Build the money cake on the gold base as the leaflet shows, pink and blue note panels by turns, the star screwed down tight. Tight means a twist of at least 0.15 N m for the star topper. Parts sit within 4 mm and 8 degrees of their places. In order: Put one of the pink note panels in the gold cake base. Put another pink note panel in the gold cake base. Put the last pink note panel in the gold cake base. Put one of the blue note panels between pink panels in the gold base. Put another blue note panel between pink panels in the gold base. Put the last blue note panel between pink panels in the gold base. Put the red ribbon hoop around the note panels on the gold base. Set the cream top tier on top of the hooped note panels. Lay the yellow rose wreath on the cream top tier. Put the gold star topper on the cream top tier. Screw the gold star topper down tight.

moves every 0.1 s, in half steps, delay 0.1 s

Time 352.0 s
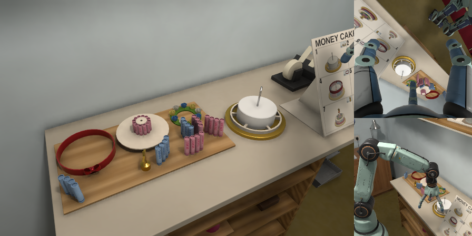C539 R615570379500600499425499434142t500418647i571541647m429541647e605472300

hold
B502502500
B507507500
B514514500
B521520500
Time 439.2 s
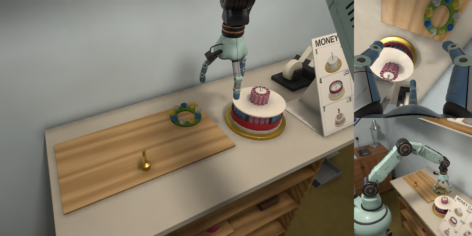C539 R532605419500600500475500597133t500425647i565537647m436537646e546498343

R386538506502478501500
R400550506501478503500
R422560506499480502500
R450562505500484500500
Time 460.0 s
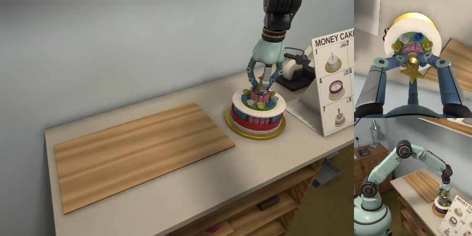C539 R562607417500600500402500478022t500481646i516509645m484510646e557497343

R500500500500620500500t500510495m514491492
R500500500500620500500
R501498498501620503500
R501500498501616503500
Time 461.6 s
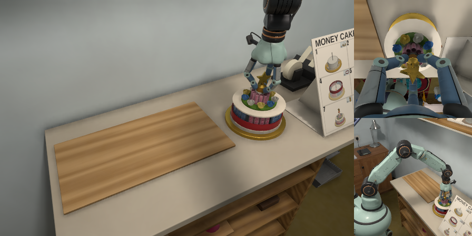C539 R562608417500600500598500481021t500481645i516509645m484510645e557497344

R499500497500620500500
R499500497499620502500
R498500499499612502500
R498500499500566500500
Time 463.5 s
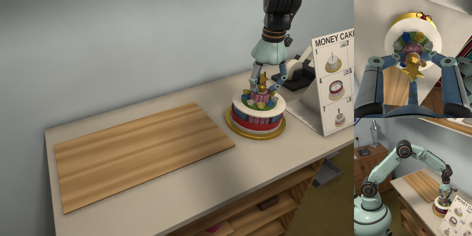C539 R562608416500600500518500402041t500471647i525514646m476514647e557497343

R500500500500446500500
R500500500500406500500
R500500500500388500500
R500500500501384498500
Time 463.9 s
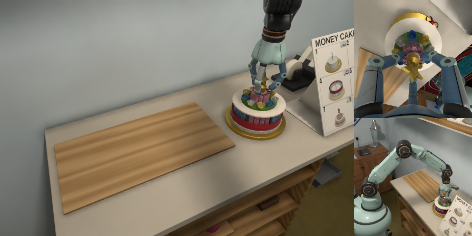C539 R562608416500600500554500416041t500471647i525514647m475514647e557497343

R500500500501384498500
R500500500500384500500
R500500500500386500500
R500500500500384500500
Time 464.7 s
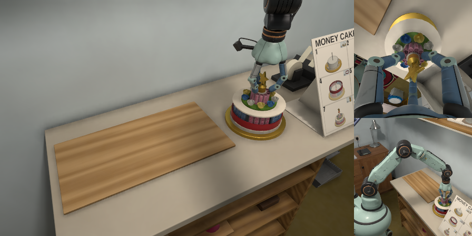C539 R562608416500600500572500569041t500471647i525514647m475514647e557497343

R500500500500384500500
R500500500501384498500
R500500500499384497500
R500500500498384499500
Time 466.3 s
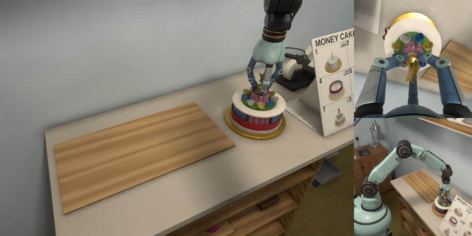C539 R562608417499600500406500466024t500479646i517510646m483510647e557497343

R500498500500550500500t500512495
R500498500500594500500t500507497i493496496m509494495
R500498500500614500500t500507497i492497496m509492495
R500498500499620502500t500509496i490496495m510491494
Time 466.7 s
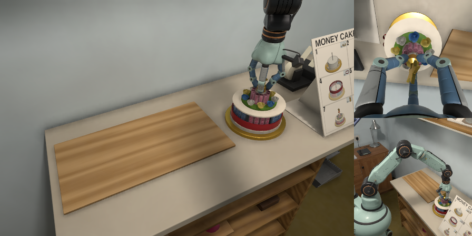C539 R562608417500600500400500502022t500480646i516508645m484511646e557497343

R500498500499618502500t500510496i488495494m512490493
R500498500500618500500t500511495i487495493
R499498497500620500500i487495494m513489493
R501498498499620502500
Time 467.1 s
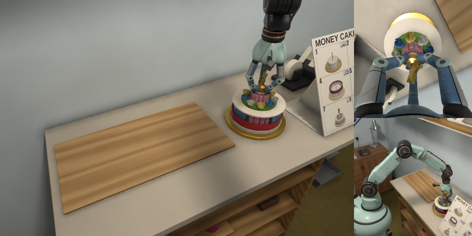C539 R562608417500600500438500579022t500481645i516508645m484511646e557497344

R500498500499620502500
R500498500500618500500
R501500498502618501500
R501500498502620501500
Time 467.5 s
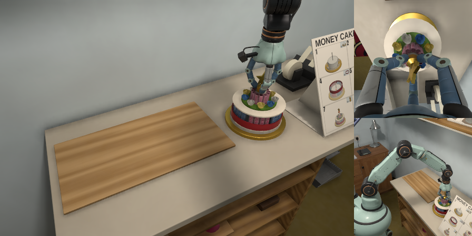C539 R562608417500600500523500597021t500481645i516509645m484511646e557497344

R501498498499620502500m512488492
R499500497499616502500
R499500497500618500500
R499500497500620500500
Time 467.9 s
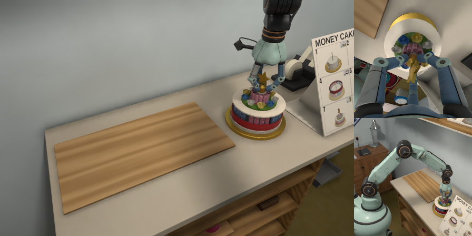C539 R562608417500600500590500543021t500481645i516509645m484510646e557497344

R499500497499620502500
R499500497499618502500
R499500497500618500500
R499500497500618500500
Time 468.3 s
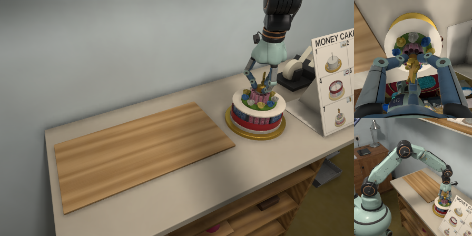C539 R562608417500600500590500456021t500481645i516509645m485510646e557497344

R499500497500618500500i486496493
R498500499499610502500
R498500499500568500500
R498500499500524500500
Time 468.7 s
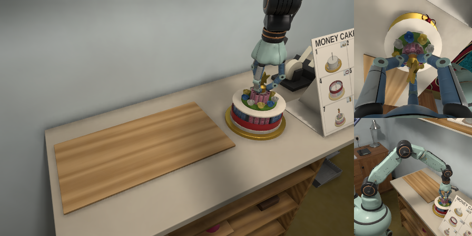C539 R562608417500600500525500403021t500481645i516509645m484510646e557497344

R498500499500504500500
hold
Rt500508497i490497496m509491495
R498498499t500503499i497499499m503497498
Rt500499500i501501500m499501500
Rt500497500i502502500m497502500
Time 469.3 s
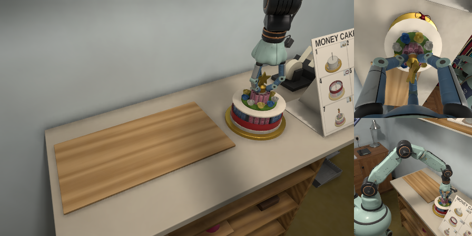C539 R562608417500600500514500401022t500480646i516509645m484510646e557497344

Rt500495500i504503500m496502500
Rt500492500i507504500m493504500
Rt500494501i506504501
Rm495502501
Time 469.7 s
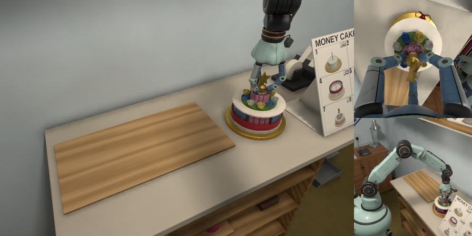C539 R562608417500600500514500401033t500474646i521512645m480512646e557497343

hold
R500500500500496500500
R500498500500486500500
R500498500500446500500
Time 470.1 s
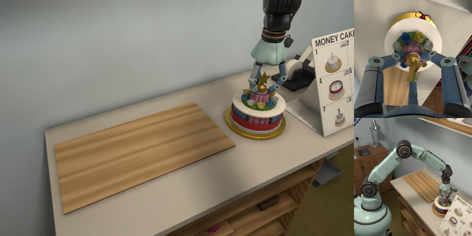C539 R562608417500600500515500401041t500471647i525514646m475514647e557497343

R500500500500406500500
R500500500500388500500
R500500500500386500500
R500500500501386498500
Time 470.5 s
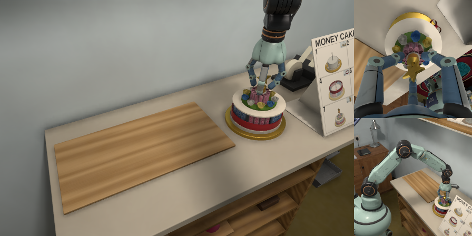C539 R562608417500600500568500427041t500471647i525514646m475514647e557497343

R500500500501386498500
R500500500500386500500
R500500500500384500500
R500500500500386500500
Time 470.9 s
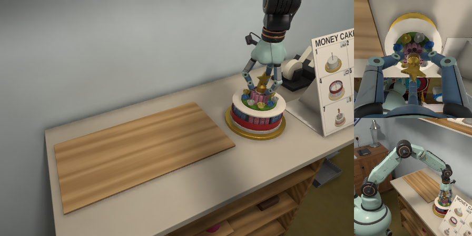C539 R562608417500600500600500505041t500471647i525514646m475514647e557497343

R500500500500386500500
R500500500500384500500
R500500500501384498500
R500500500501384498500
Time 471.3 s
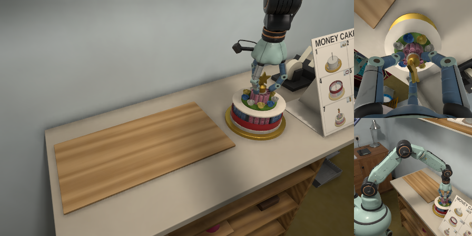C539 R562608416499600500561500579041t500471647i525514646m475514647e557497343

R500500500498386499500
R502500501498386499500
R502500501500386500500
R500500500501384498500
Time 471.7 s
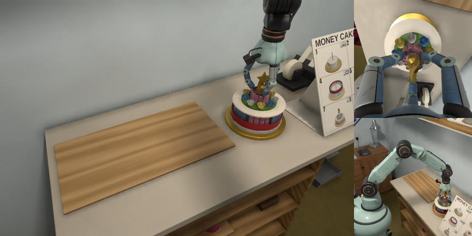C539 R562608417500600500478500598041t500471647i525514646m475514647e557497344

R498500499501384498500
R498500499500386500500
R500500500500388500500
R502500501501384498500
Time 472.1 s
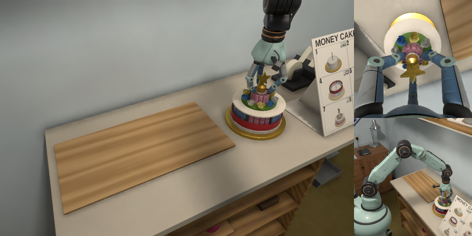C539 R562608416500600500411500546041t500471647i525514646m475514647e557497343

R500500500501394498500t500507500i495497500m506497500
R500500500500434500500t500513500i490494500m511494500
R500500500500476500500t500513500i490494500m511494500
Rt500503499i497499499m503498499
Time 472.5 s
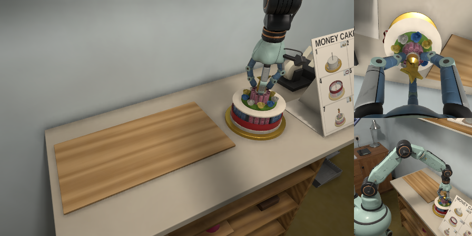C539 R562608417500600500403500476031t500477647i521512647m479512647e557497343

Rt500508495i492495495m509494494
Rt500515491i483490489m519489488
R498500499500508500500t500520489i478487486m524486484
R498498499500548500500i479488487m523487485
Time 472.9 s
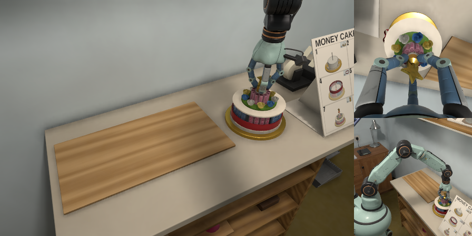C539 R562608417500600500403500475022t500481646i516509645m483509646e557497343

R498498499499590502500
R498498499499610502500
R499500497500614500500m522488486
R498500499500614500500
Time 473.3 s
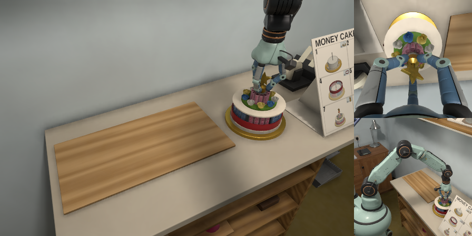C539 R562608417500600500405500530021t500481646i516509645m484509646e557497344

R498500499499614502500
R498500499499614502500
R498500499499618502500
R498502499500616500500
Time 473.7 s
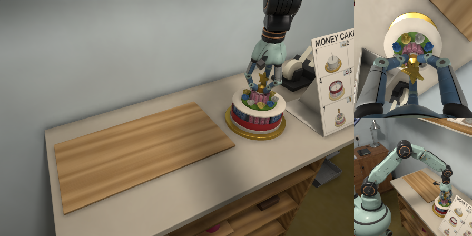C539 R562608417500600500460500592021t500482646i516509645m484509646e557497344

R498502499500614500500
R500502500502612501500
R500502500501614503500t500517491m521486486
R500502500499616502500
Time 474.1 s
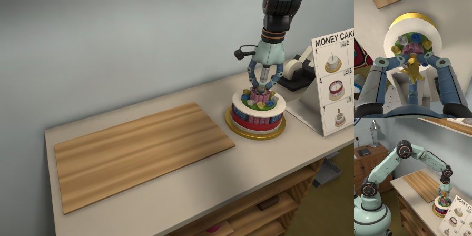C539 R562608417500600500544500590020t500482645i516509645m484510645e557497344

R500504500499616502500
R498504499500614500500
R498504499500614500500
R500504500500614500500
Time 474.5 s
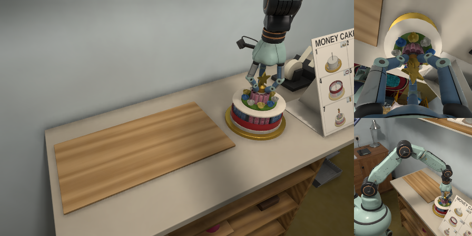C539 R562608417500600500597500525020t500482645i516509645m484509645e557497344

R501504498500614500500
R501506498499616502500
R500506500499612502500
R500506500500594500500
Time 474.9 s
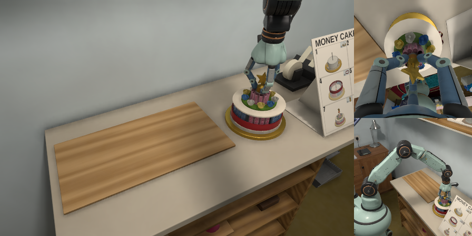C539 R562608417500600500581500442020t500481645i516508645m485509645e557497344

R499506497500578500500
R499506497500572500500i477493487m517483487
R500504500500564500500t500518491i475496487m515482488
R500504500500540500500
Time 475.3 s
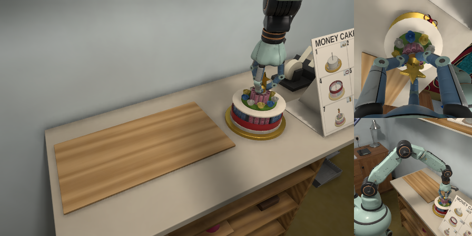C539 R562609417500600500532500405020t500482645i519504644m488512644e557497344

Ri474498487m514480488
hold
R500504500499502502500i473499487m513479488
hold
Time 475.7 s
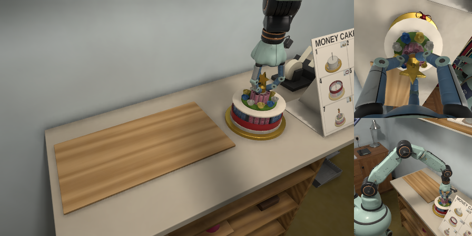C539 R562609417500600500515500401020t500482645i518503644m488512644e557497344

Ri473500487m512477488
Rt500514494i480497491m512485491
Rt500505498i493500498m504494498
Rt500499500i501500500m500501500
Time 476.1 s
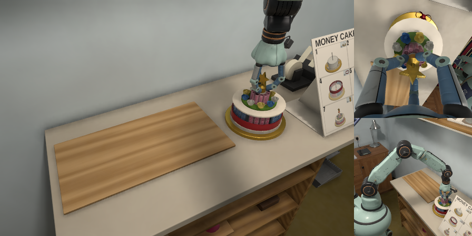C539 R562609417500600500514500401020t500482645i518504644m487512645e557497344

Rt500497500i502502500m497501500
Rt500495500i504503500m496502500
Rt500486500i510510501m485505501
Ri511513502
